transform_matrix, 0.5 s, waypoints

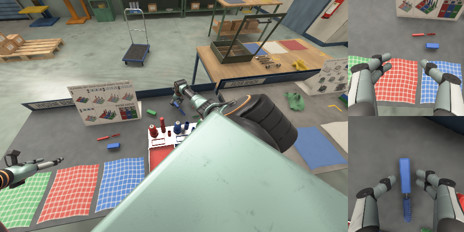R 541 -516 29, 19 -4 -98, -20 -98 0, 42, tips 0 -30 145, 12 29 147, -12 29 147. L 575 253 250, 43 -30 -85, -58 -82 0, 61, tips 0 40 145, 12 -38 146, -12 -39 146. Base. Head -45 56. Camera 104 -51 788, 39 -39 -83, -71 -71 0
right matrix: 0.962 -0.200 0.187 0.541 -0.197 -0.980 -0.038 -0.516 0.191 0.000 -0.982 0.029; gripper: 0.042; thumb: 0.000 -0.030 0.145; index: 0.012 0.029 0.147; middle: -0.012 0.029 0.147
left matrix: 0.692 -0.578 0.434 0.575 -0.491 -0.816 -0.304 0.253 0.529 -0.003 -0.848 0.250; gripper: 0.061; thumb: 0.000 0.040 0.145; index: 0.012 -0.038 0.146; middle: -0.012 -0.039 0.146
base: 0.000 0.000 0.000
head: -0.786 0.979

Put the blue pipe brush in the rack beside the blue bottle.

right matrix: 0.961 -0.201 0.188 0.542 -0.197 -0.980 -0.041 -0.517 0.193 0.002 -0.981 0.019; gripper: 0.037; thumb: 0.000 -0.027 0.145; index: 0.012 0.026 0.147; middle: -0.012 0.025 0.147
left matrix: 0.692 -0.578 0.433 0.575 -0.491 -0.816 -0.304 0.254 0.529 -0.003 -0.849 0.249; gripper: 0.062; index: 0.012 -0.039 0.146
